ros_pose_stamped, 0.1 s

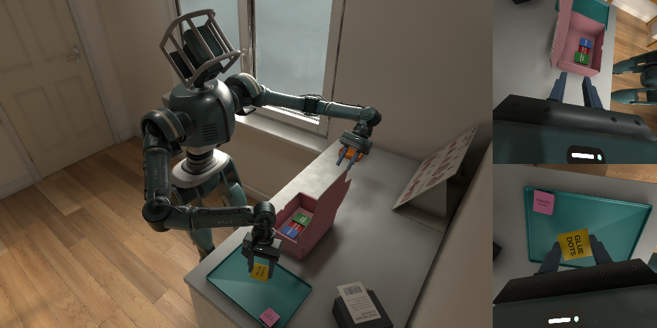R 535 -277 92, 6 -18 -98, -94 -34 1, 53. L 547 219 214, -7 -70 -71, -99 -2 12, 30. Base. Camera 905 -724 920, -55 60 -59, 76 65 -4
right_pose: {position: {x: 0.5351, y: -0.2770, z: 0.0915}, orientation: {x: 0.817, y: -0.570, z: 0.075, w: 0.058}}
right_gripper: {position: 0.0525}
left_pose: {position: {x: 0.5474, y: 0.2190, z: 0.2144}, orientation: {x: 0.674, y: -0.631, z: 0.233, w: 0.304}}
left_gripper: {position: 0.0302}
base: {forward: 0.0000, left: 0.0000, turn_left: 0.000}

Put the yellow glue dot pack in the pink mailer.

right_pose: {position: {x: 0.5260, y: -0.2301, z: 0.1049}, orientation: {x: 0.882, y: -0.463, z: 0.079, w: 0.049}}
right_gripper: {position: 0.0431}
left_pose: {position: {x: 0.5473, y: 0.2193, z: 0.2142}, orientation: {x: 0.675, y: -0.631, z: 0.233, w: 0.304}}
base: {forward: -0.0001, left: 0.0002, turn_left: 0.000}
